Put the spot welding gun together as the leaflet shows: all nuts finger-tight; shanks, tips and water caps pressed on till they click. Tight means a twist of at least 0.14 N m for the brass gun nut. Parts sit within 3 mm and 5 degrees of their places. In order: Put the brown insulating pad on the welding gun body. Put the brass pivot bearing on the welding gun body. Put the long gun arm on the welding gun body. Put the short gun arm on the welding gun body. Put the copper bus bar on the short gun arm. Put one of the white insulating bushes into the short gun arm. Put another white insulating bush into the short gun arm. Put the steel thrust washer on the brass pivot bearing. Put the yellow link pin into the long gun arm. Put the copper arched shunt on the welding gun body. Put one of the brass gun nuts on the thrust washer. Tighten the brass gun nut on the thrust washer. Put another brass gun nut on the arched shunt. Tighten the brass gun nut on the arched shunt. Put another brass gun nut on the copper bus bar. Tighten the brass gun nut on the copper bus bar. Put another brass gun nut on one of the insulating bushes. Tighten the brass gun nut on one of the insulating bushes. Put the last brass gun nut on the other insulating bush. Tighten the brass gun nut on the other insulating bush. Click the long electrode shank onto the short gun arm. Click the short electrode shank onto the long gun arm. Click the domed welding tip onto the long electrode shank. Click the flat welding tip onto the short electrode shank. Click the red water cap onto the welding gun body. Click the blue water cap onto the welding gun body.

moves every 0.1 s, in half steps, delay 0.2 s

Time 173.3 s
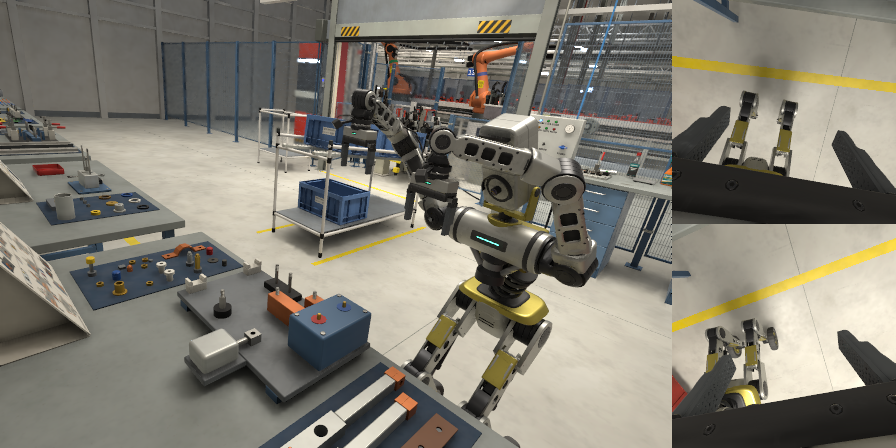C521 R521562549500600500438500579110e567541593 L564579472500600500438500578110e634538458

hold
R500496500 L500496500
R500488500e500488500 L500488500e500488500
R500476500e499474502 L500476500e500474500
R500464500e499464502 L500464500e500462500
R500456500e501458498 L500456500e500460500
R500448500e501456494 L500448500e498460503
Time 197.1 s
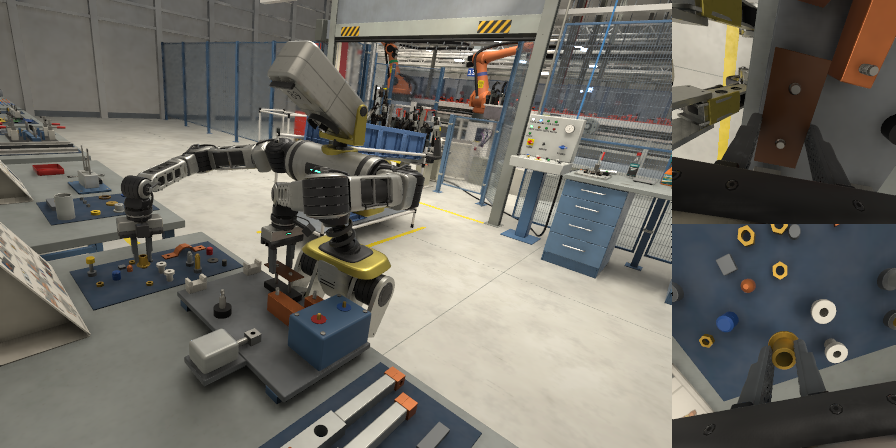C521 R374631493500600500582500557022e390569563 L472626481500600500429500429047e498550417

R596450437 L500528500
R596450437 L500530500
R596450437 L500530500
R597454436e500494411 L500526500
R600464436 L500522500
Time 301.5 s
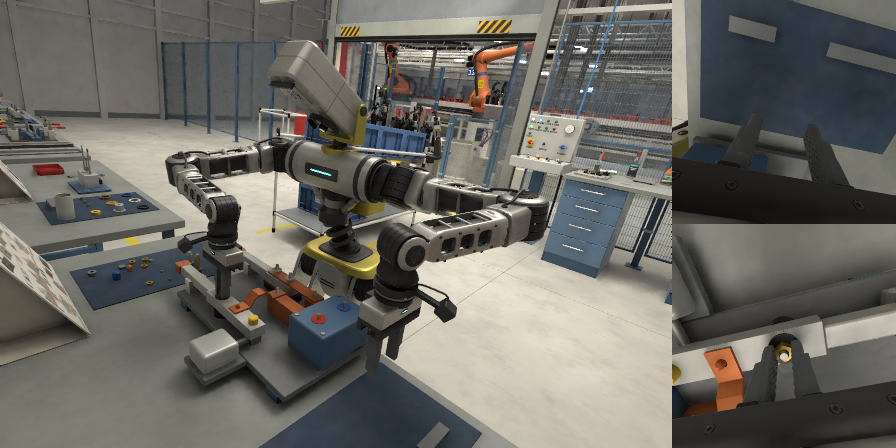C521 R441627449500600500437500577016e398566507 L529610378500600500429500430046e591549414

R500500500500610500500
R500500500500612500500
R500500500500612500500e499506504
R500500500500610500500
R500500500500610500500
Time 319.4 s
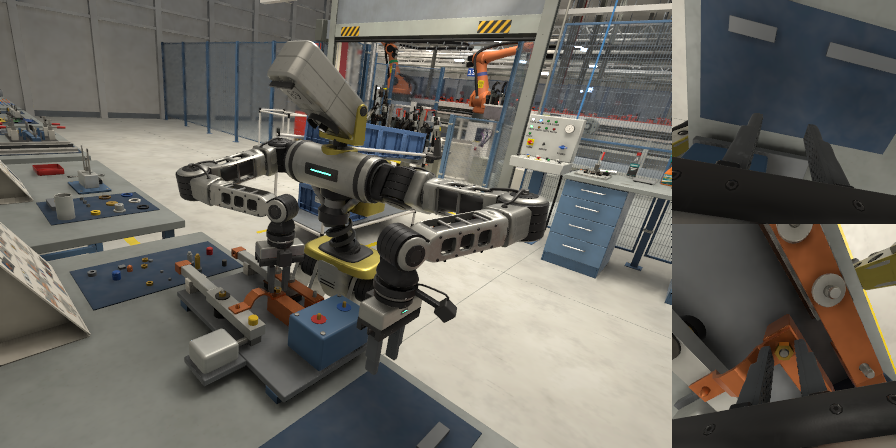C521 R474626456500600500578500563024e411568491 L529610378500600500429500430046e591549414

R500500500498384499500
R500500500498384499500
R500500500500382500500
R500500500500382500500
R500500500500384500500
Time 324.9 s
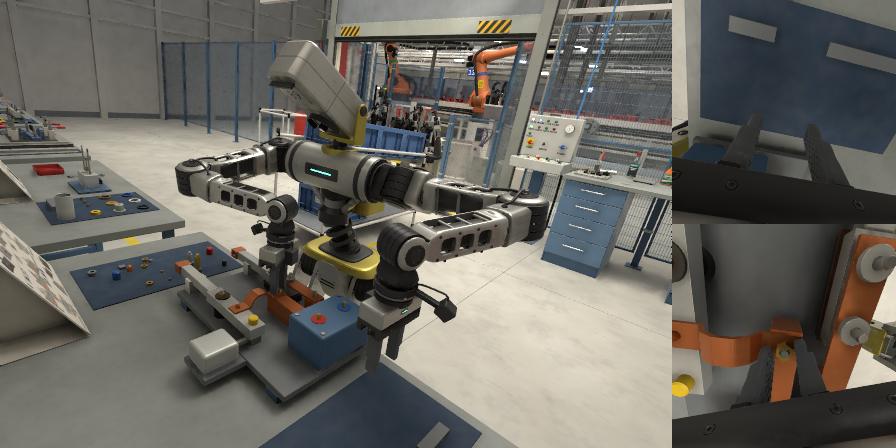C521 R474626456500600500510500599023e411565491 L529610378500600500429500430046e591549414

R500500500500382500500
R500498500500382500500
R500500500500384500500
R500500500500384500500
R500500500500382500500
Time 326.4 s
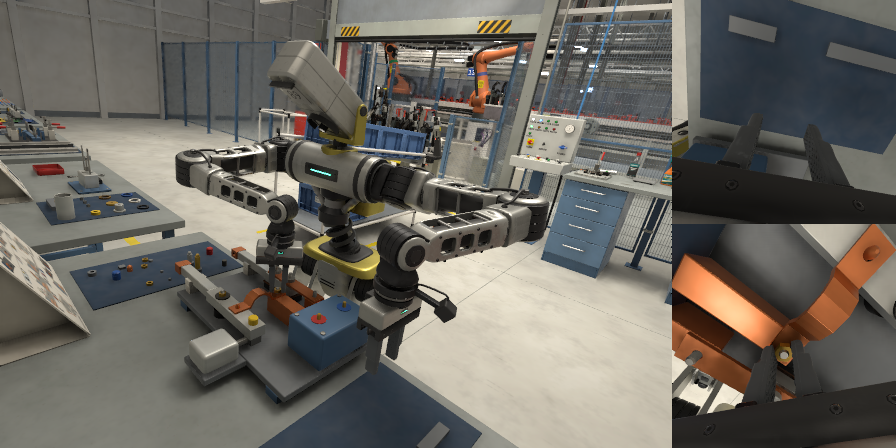C521 R474626456500600500401500511017e411561490 L529610378500600500429500430046e591549414

R500500500500616500500
R500500500500616500500
R500500500500618500500
R500500500500618500500
R501500498500618500500
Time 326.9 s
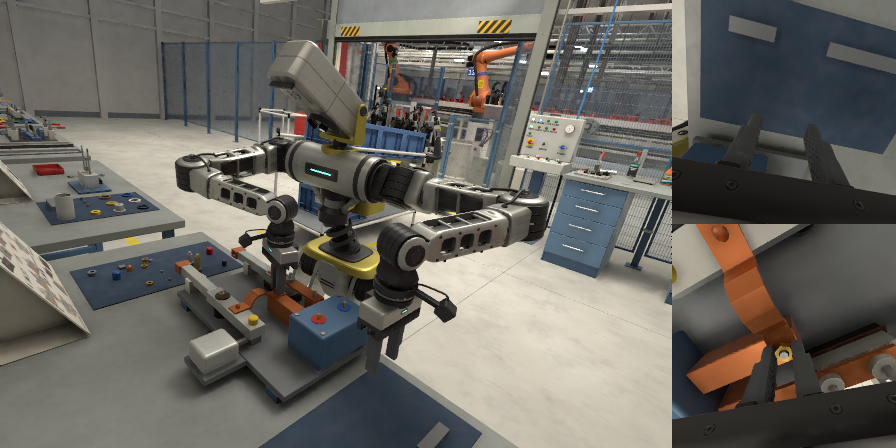C521 R474626457500600500467500594017e410565491 L529610378500600500429500430046e591549414

R501500498500618500500
R500500500500616500500
R500500500500616500500
R500500500500618500500
R500500500500618500500
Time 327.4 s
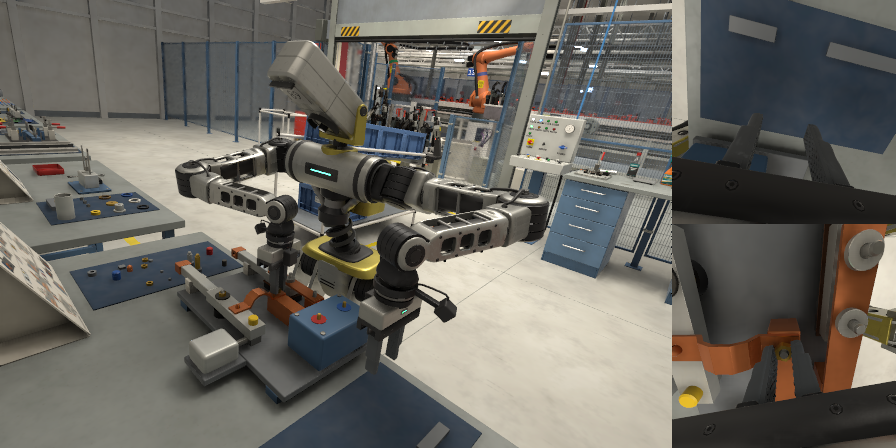C521 R474626457501600500579499562016e411569492 L529610378500600500429500430046e591549414

R500500500502616501500
R500500500502616501500
R500500500500618500500
R500500500500618500500
R500500500502618501500
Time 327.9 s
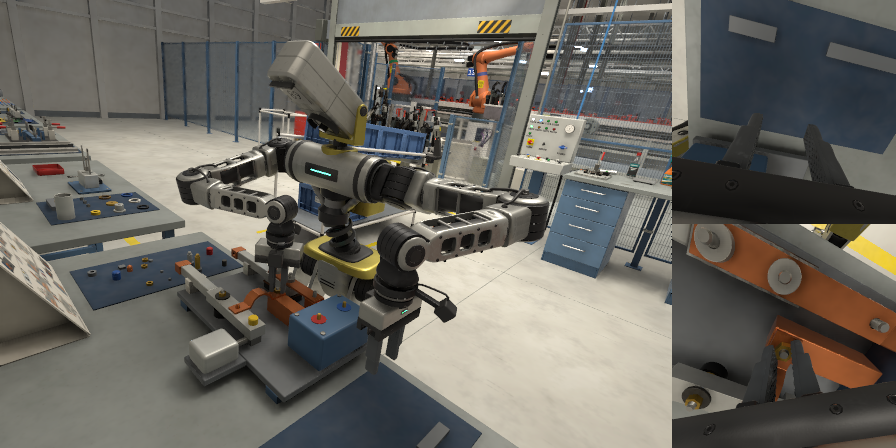C521 R474626457501600500594500466016e411575493 L529610378500600500429500430046e591549414

R500500500502618501500
R500500500500608500500
R500500500500566500500
R500500500500522500500
R501500498500504500500
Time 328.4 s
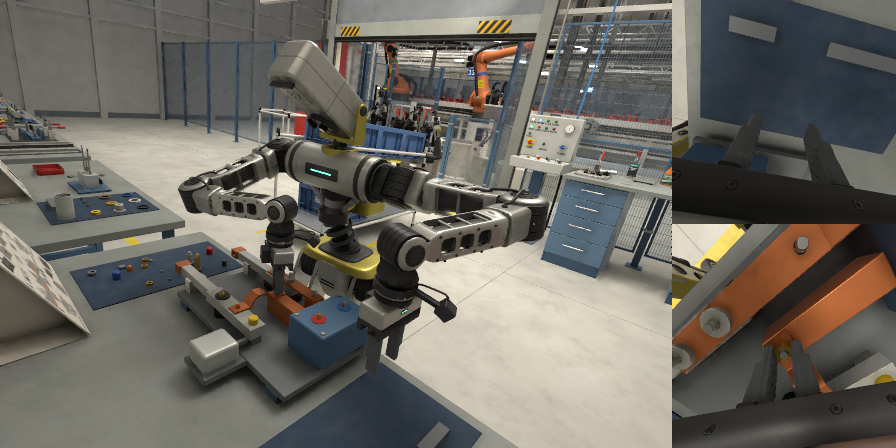C521 R474626457501600500518500402016e412580494 L529610378500600500429500430046e591549414

hold
R500500500500494500510
R500500500500468500507
R500500500500438500500
R500500500500410500500
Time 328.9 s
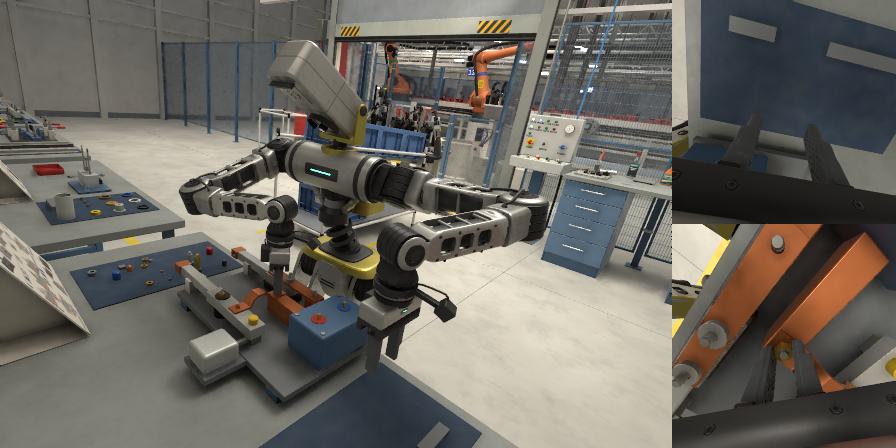C521 R474626457501600500518500402024e412579494 L529610378500600500429500430046e591549414

R500500500500392500500
R500500500500384500500
R500500500500382500500
R500498500500382500500
R500500500500384500500
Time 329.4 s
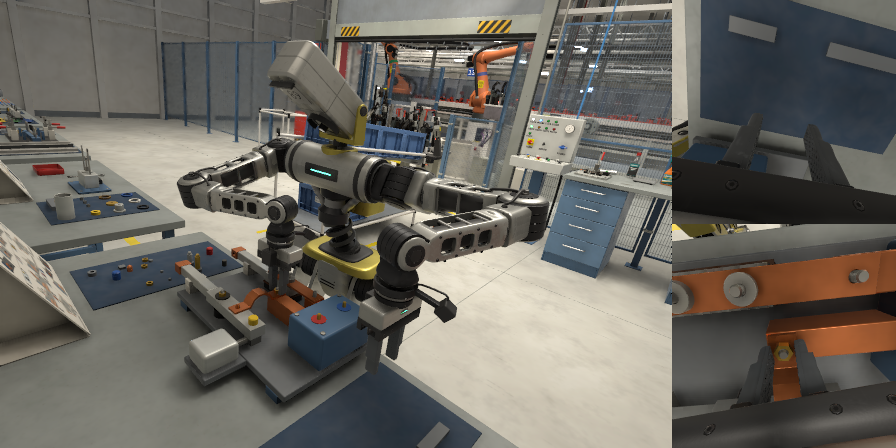C521 R474626456500600500590500457023e411574492 L529610378500600500429500430046e591549414

R500500500498384499500
R500500500501382498500
R500498500500382500500
R500500500500384500500
R500500500500384500500
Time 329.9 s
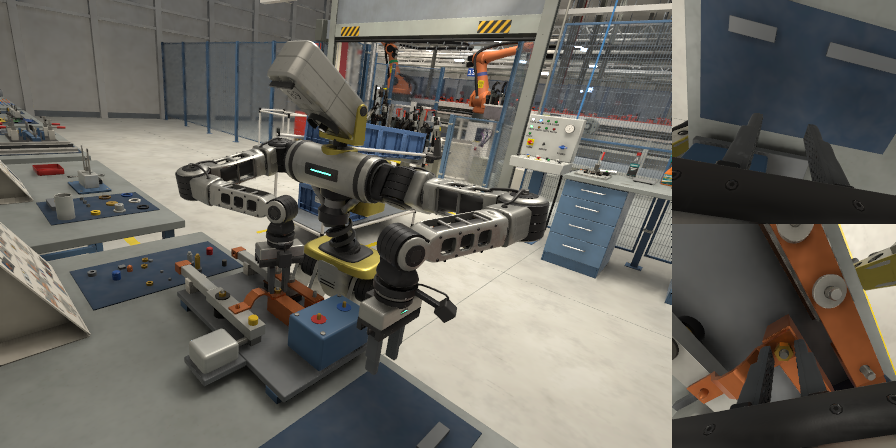C521 R474626456500600500577500563023e411568491 L529610378500600500429500430046e591549414

R500500500500382500500
R500500500501382498500
R500500500501382498500
R500500500500384500500
R500500500498384499500
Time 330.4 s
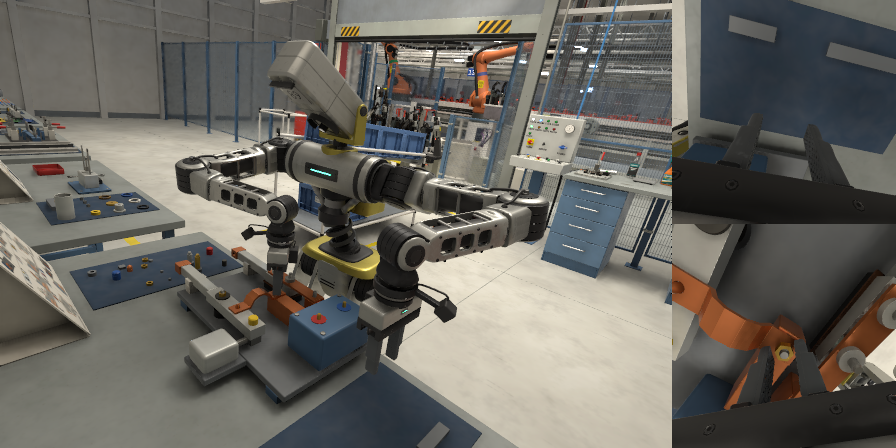C521 R474626456500600501465500594023e411564491 L529610378500600500429500430046e591549414

R500500500500382500500
R500500500500382500500
R500500500500384500500
R500500500500384500500
R500500500500382500500
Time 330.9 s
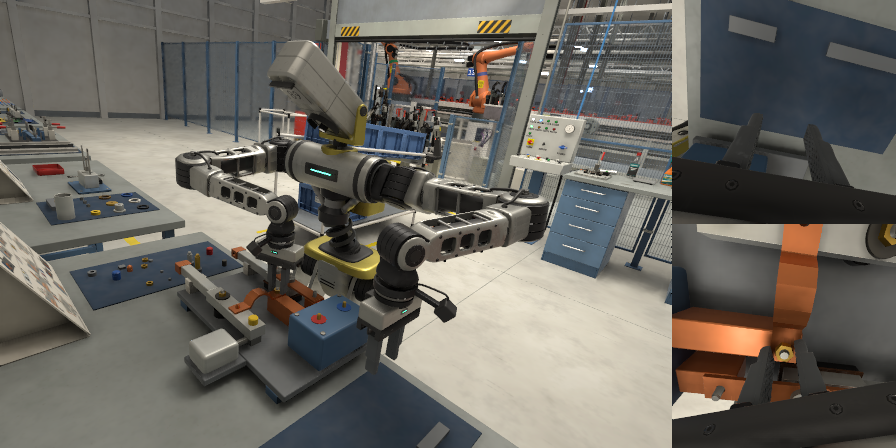C521 R474626456500600500402500520023e411561490 L529610378500600500429500430046e591549414

R500500500500396500489
R500500500500464500500
R500500500500540500500
R500500500500588500500
R500500500500608500500
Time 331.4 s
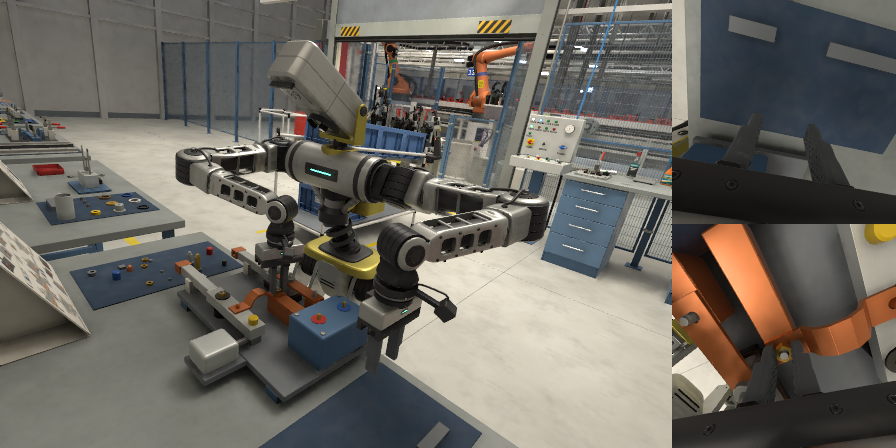C521 R474626456500600500408500460016e411559490 L529610378500600500429500430046e591549414

R500500500500616500500
R500500500500618500500
R500500500500618500500
R500500500500616500500
R500500500500616500500
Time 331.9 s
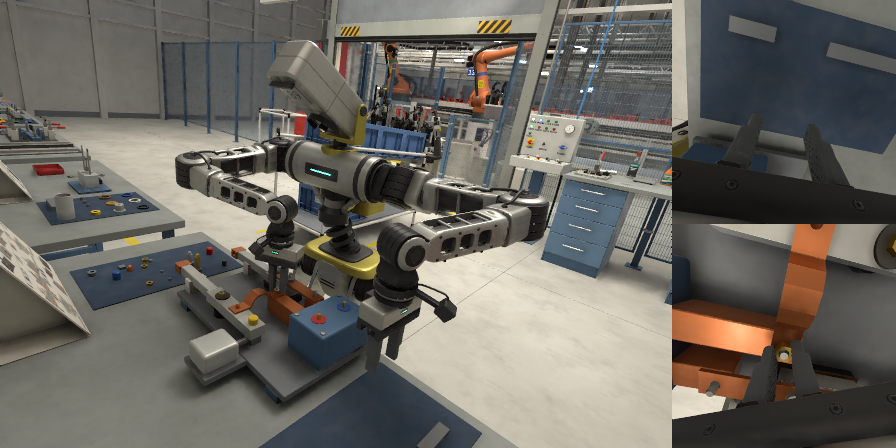C521 R474626456500600500416500554016e411563490 L529610378500600500429500430046e591549414

R500500500500618500500
R500500500500618500500
R501500498500618500500
R501500498500616500500e503508500
R501500498500616500500
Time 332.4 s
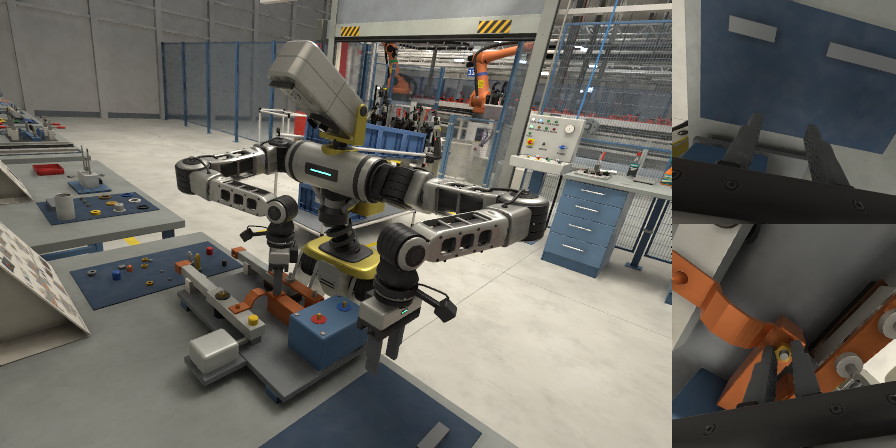C521 R474626457500600500512500599016e410567491 L529610378500600500429500430046e591549414

R501500498500618500500
R501500498500618500500
R501500498500618500500
R501500498500618500500
R501500498500616500500
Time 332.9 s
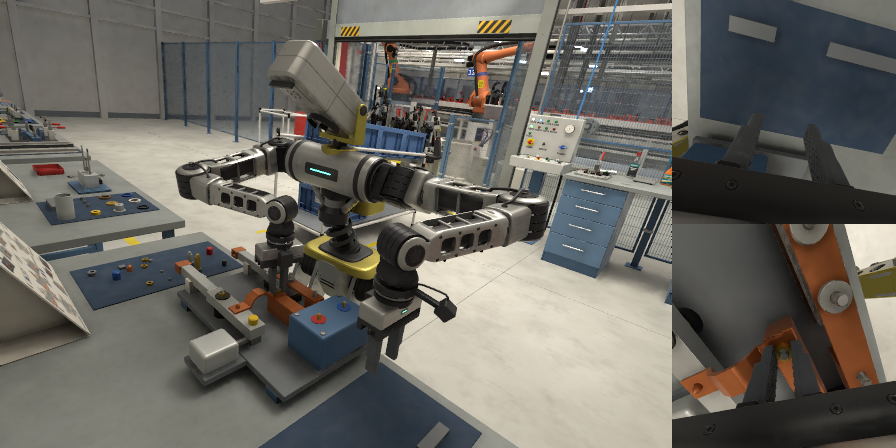C521 R474627457500600500598500521016e411570492 L529610378500600500429500430046e591549414

R501500498500616500500
R501500498500618500500
R500500497500618500500
R500500497500616500500
R498500499502608501500
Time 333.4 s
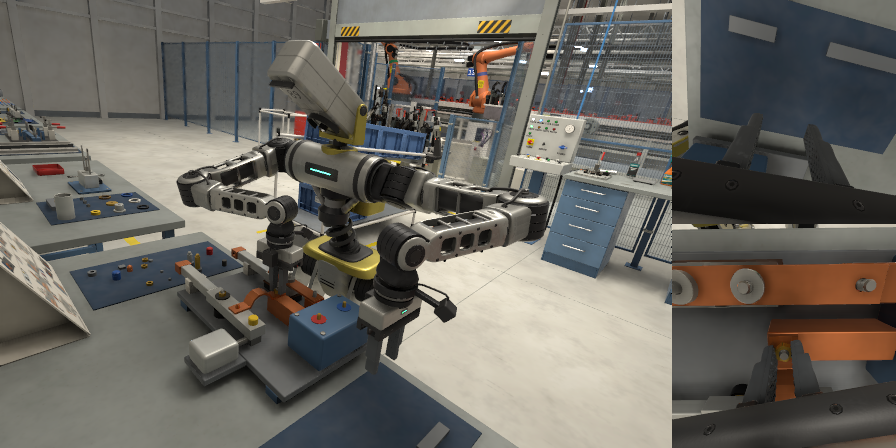C521 R474627457501600500570500428016e412576493 L529610378500600500429500430046e591549414

R498500499502568501500
R500500500500524500500
hold
hold
R498500499499468502510
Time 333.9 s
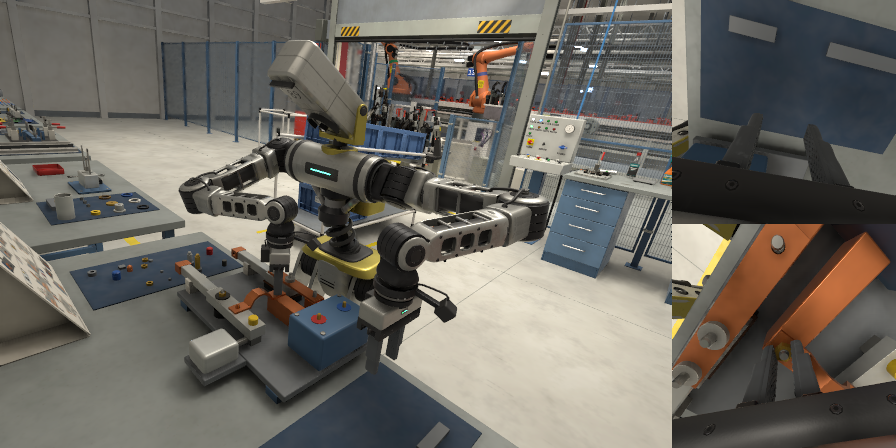C521 R474627457501600500513500401016e412579494 L529610378500600500429500430046e591549414

R498500499499434502507
R500500500500408500500
R502498501501390498500
R500500500500384500500
R500500500498384499500
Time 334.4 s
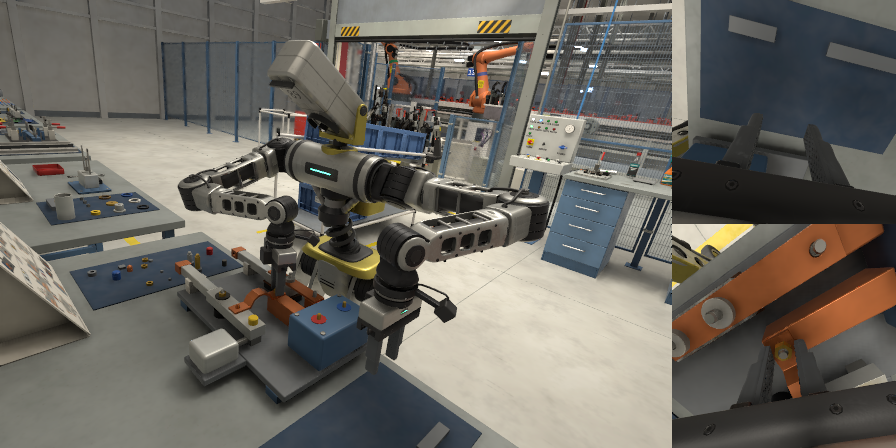C521 R474627457500600500571500430023e412575493 L529610378500600500429500430046e591549414

R502500501500384500500
R500500500500382500500
R500500500500382500500
R500500500501384498500
R500500500500384500500
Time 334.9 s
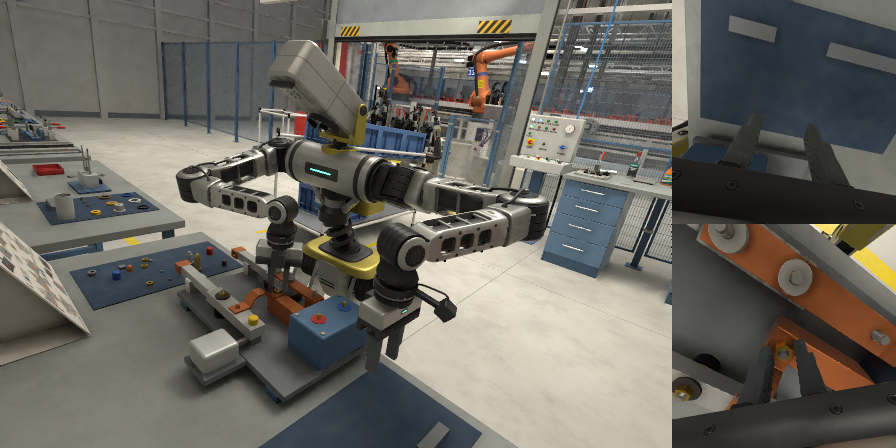C521 R474627456500600500597500523023e411570492 L529610378500600500429500430046e591549414

R500500500500382500500
R500498500500382500500
R500500500501384498500
R500500500501382498500
R500500500500382500500
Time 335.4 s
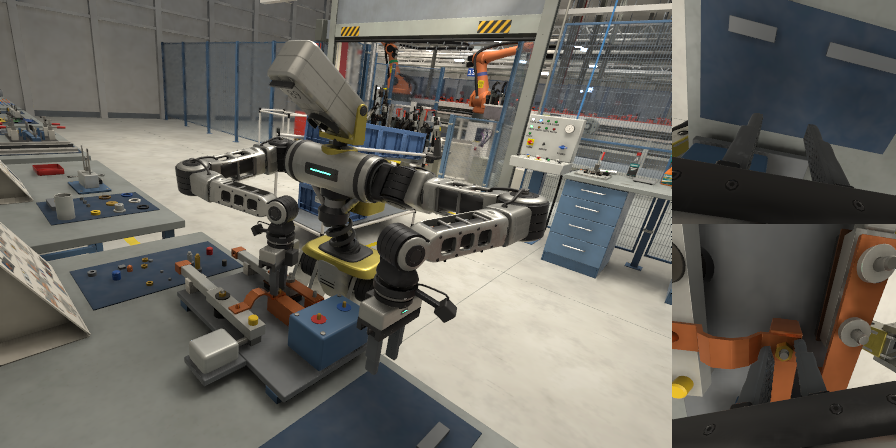C521 R474627457500600500521500598023e411565491 L529610378500600500429500430046e591549414

R500500500498384499500
R500500500500384500500
R500500500500382500500
R500500500500382500500
R500500500500384500500
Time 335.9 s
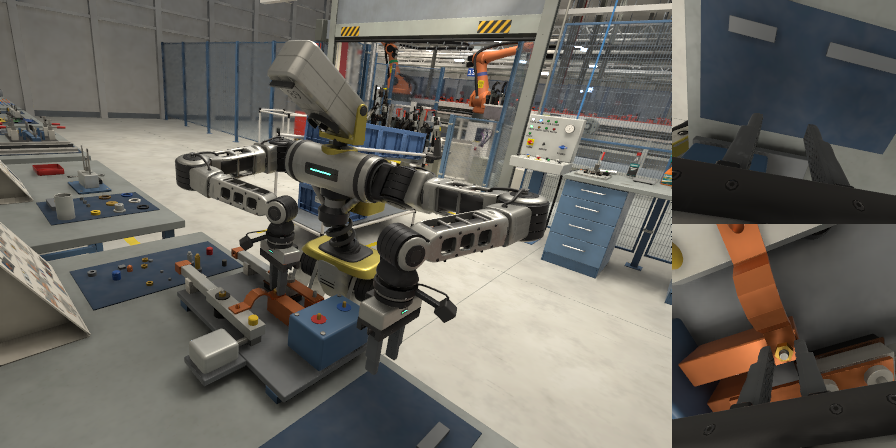C521 R474627457500600500421500561023e411561490 L529610378500600500429500430046e591549414

R500500500501384498500
R500500500500382500500
R498500499500396500477
R500500500500464500500
R500500500500540500500
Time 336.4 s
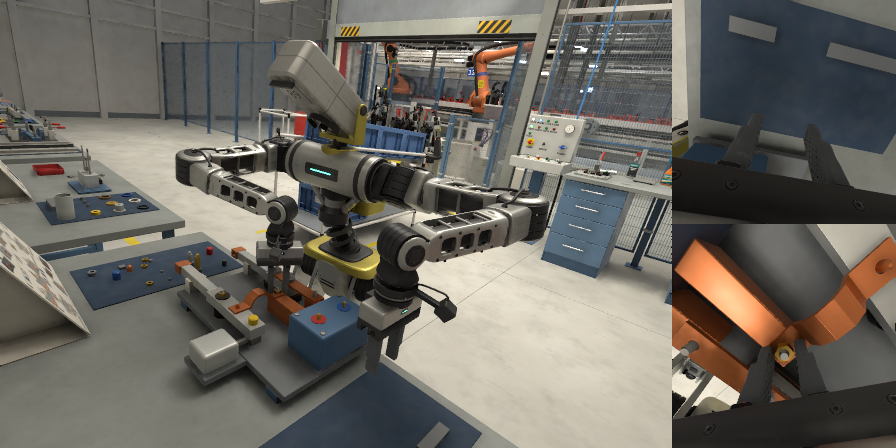C521 R474627456500600500414500449017e411559490 L529610378500600500429500430046e591549414

R500500500500586500500
R500500500500606500500
R500500500500612500500
R500500500500614500500
R500500500500614500500
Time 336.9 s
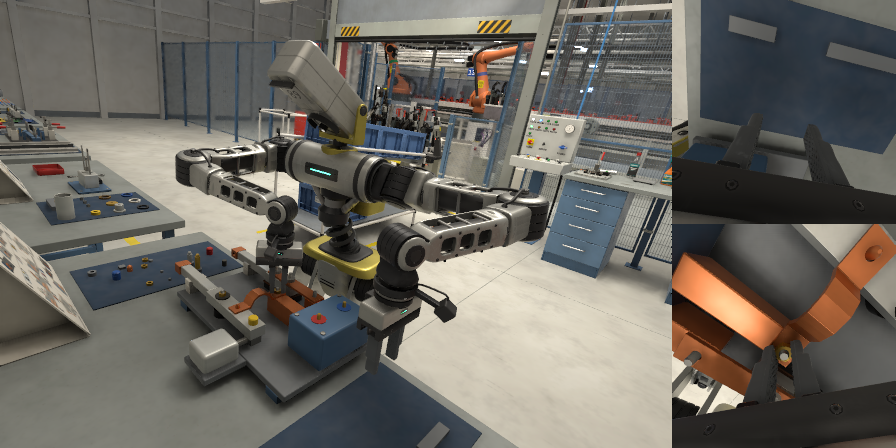C521 R474627456500600500402500521016e411561490 L529610378500600500429500430046e591549414

R500500500500612500500
R500500500500612500500
R500500500500614500500
R500500500500614500500
R501500498500614500500
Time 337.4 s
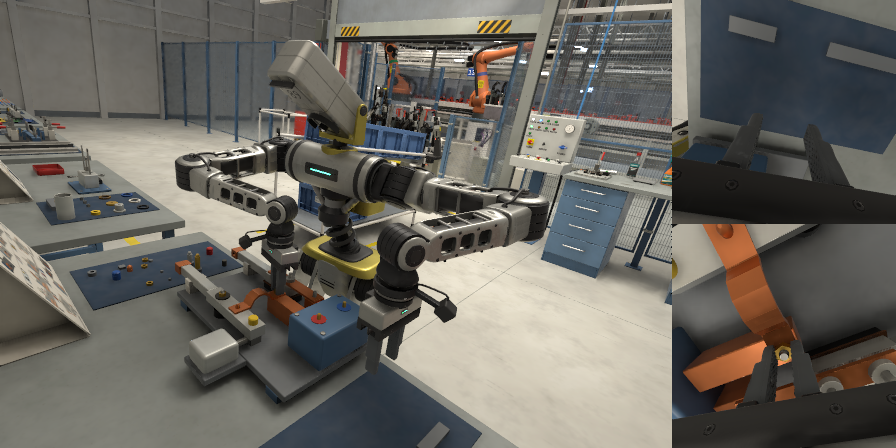C521 R474627457500600500462500593016e410564491 L529610378500600500429500430046e591549414

R501500498500614500500
R501500498500614500500
R501500498500614500500
R501500498500612500500
R501500498500612500500
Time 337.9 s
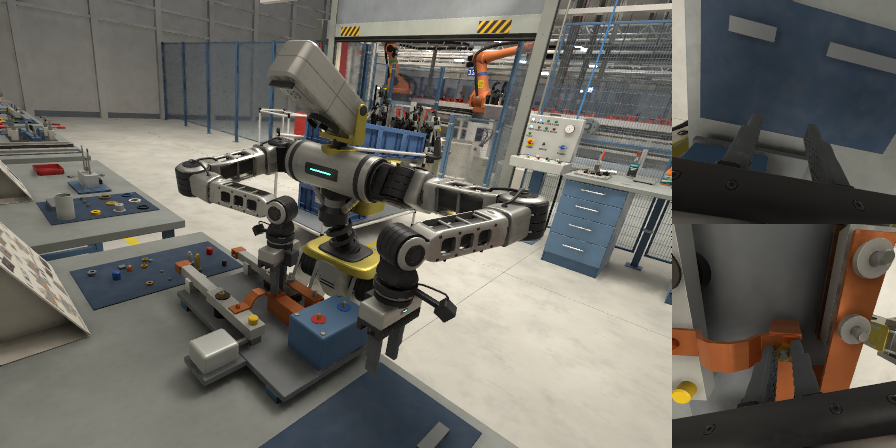C521 R474627457500600500565500576016e411568492 L529610378500600500429500430046e591549414

R501500498500614500500
R501500498500614500500
R501500498500614500500
R501500498500614500500
R500500497500606500500e504512501
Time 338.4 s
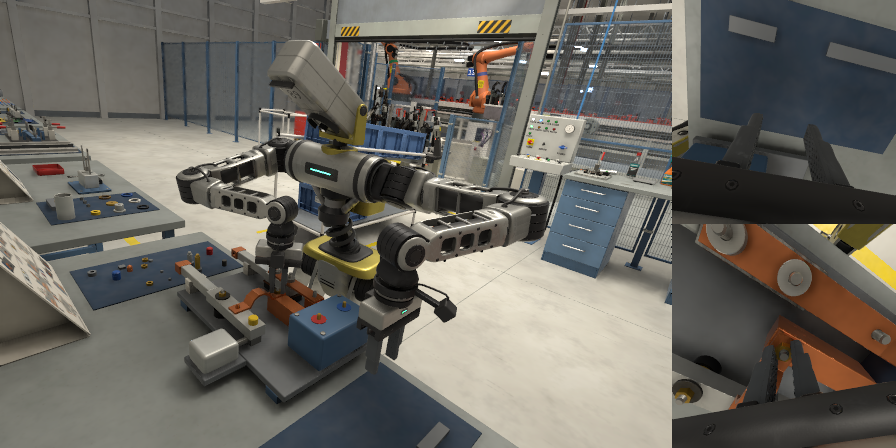C521 R474627457500600500594500467016e411574493 L529610378500600500429500430046e591549414

R500500497500564500500
R498500499500522500500
hold
hold
R501500498500524500500
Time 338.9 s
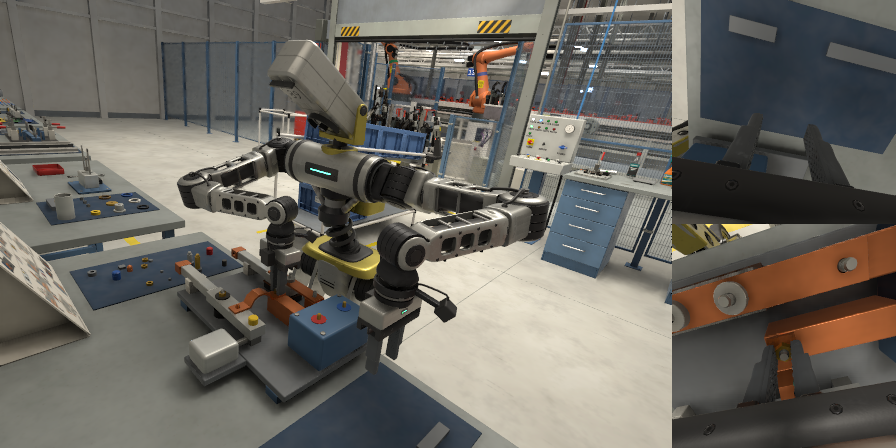C521 R474627457500600500567500426016e411576493 L529610378500600500429500430046e591549414

R501500498500546500500
R500500500500554500500
R500500500500554500500
R500500500500554500500
R500500500500552500500
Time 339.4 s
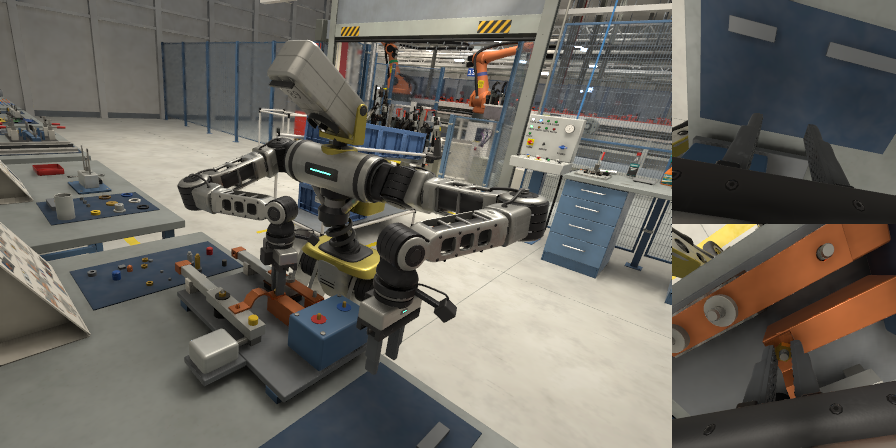C521 R474627457500600500542500409017e412578493 L529610378500600500429500430046e591549414

R500500500500534500500
hold
hold
R500500500500502500510
R500500500500502500507
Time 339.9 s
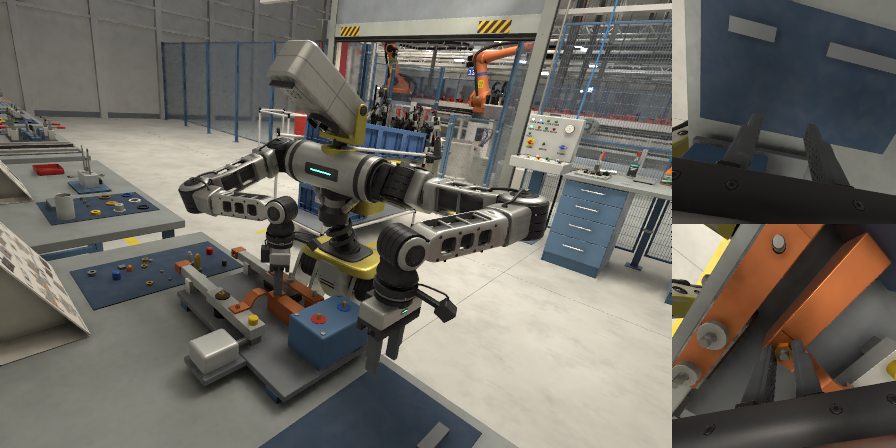C521 R474627457501600500514500401018e412579494 L529610378500600500429500430046e591549414

hold
hold
R500496500
R500476500
R500456500
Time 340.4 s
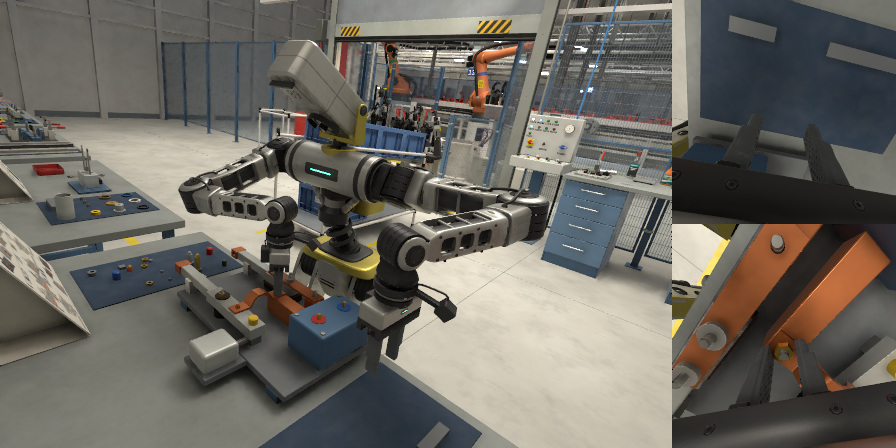C521 R474627457501600500513500401025e412579494 L529610378500600500429500430046e591549414

R500452500
R500460500e499466489
R501476498e499474492
Re500490497
hold
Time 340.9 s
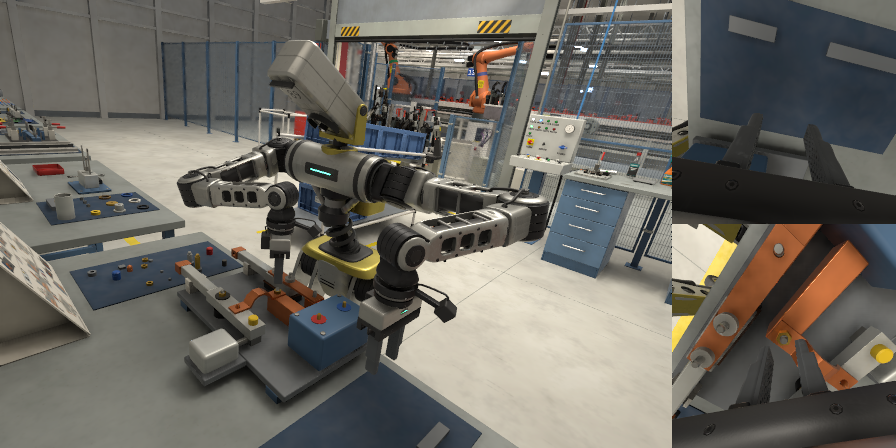C521 R474616456500600500513500401025e412572492 L529610378500600500429500430046e591549414

hold
B499500501
B491500511
B478499528
L506498502 B467499543
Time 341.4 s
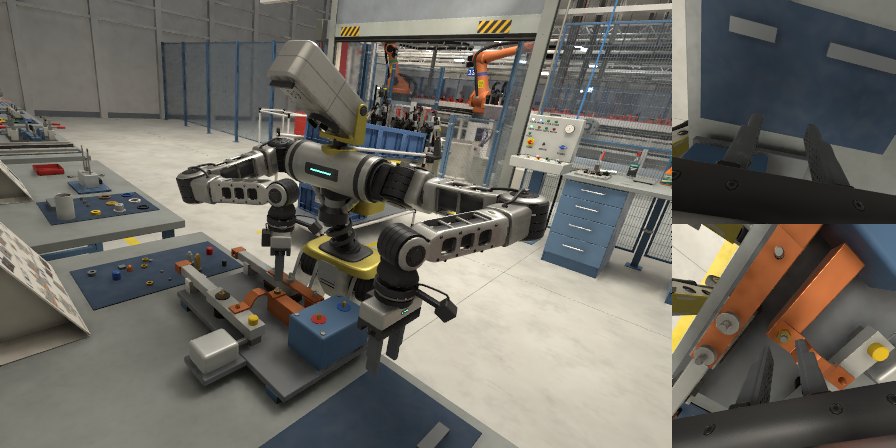C521 R476616457501600500516500401025e413572492 L533611380501600501431501428046e593549416

B462499549
B467499543
B479499528
hold
L495502497
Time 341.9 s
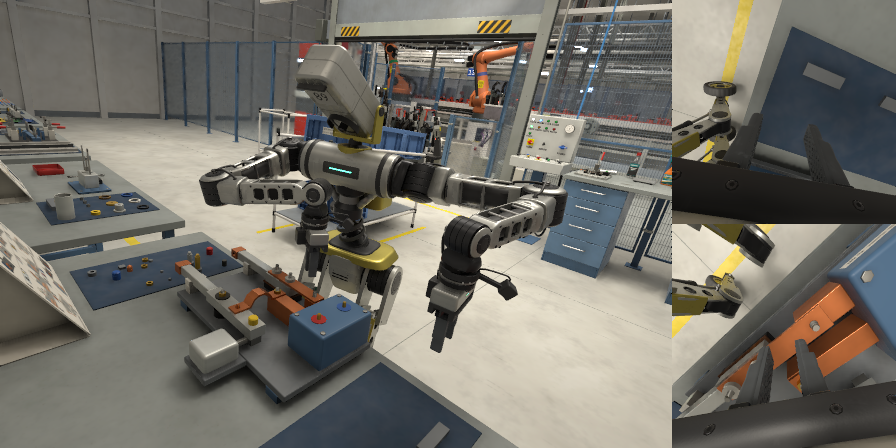C521 R496616466500600500530500404025e428572490 L563610398500600500442500419046e618549443

hold
hold
hold
hold
hold
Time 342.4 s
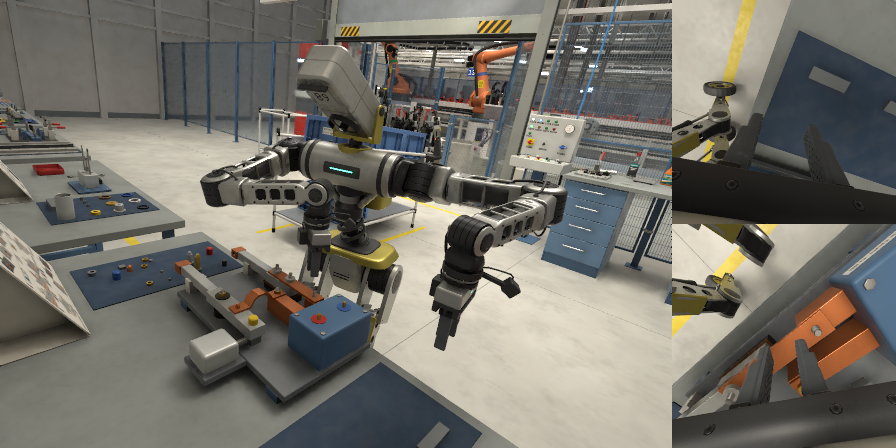C521 R495616466501600500529500404025e428572490 L562610397500600500442500419046e617549443

R475500511500484500504
R444500523500466500500
R414500535500448500500
R395500543500434500500
R385500546500430500500
R384500548500428500500
